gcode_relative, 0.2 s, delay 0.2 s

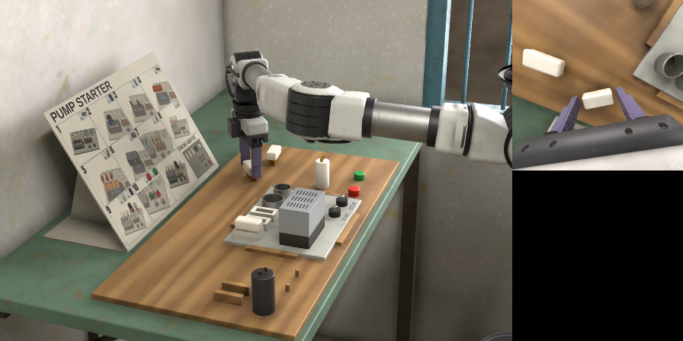R 858 -126 43, 0 0 -100, -76 65 0, 66. Camera -36 1311 791, 48 -78 -41, -86 -51 -3

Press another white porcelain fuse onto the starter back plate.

G91 G1 X0.0 Y0.0 Z0.0 A0.0 B0.0 C0.0 S40.1
